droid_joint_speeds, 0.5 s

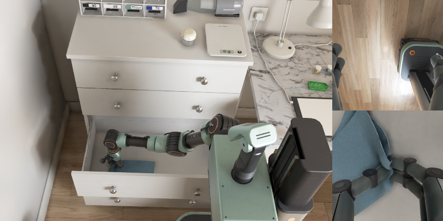R joints 26 19 56 17 -83 31, 532 -407 355, 0 0 -100, 75 -66 0, 0, tips 0 -8 139, 12 10 142, -12 10 143. L joints -2 146 114 -37 68 -76, 410 362 853, 0 0 -100, 0 -100 0, 126, tips 0 75 145, 12 -74 147, -12 -74 147. Torso joints 370. Camera 332 583 2006, -3 -64 -77, -100 -1 4

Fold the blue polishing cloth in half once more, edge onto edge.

[0.01, -0.01, -0.05, -0.01, 0.04, -0.01, 1.00, 0.000, -0.011, 0.008, 0.000, 0.006, 0.007, 0.000, 0.007, 0.006, -0.01, 0.01, 0.00, 0.01, 0.00, 0.00, 0.00, 0.000, 0.000, 0.000, 0.000, 0.000, 0.000, 0.000, 0.000, 0.000, 0.000]
